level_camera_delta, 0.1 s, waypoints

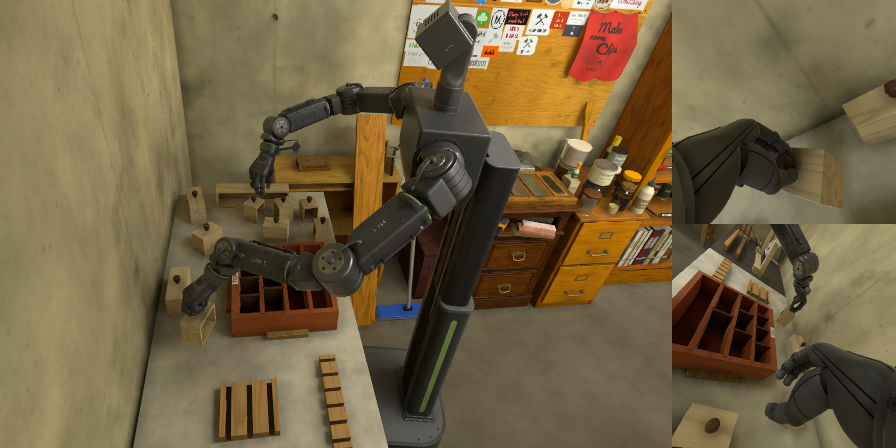R -157 837 1246, 0 100 0, -38 -1 -92, 30, tips 13 18 105, 20 61 105, 5 61 105, -8 34 55, -18 33 50. L -277 933 809, 0 100 1, 87 0 49, 8, tips 13 -30 104, 20 -51 105, 5 -51 105, -8 -34 48, -18 -34 43. Base. Camera 1068, 5 61 79, 100 -9 0

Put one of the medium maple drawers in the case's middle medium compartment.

R500500500500500500501t500499500m501500500r500500499l500500500 L500439499499501500492t501485494i499508497m500508497r500499499l500500500 B500500500
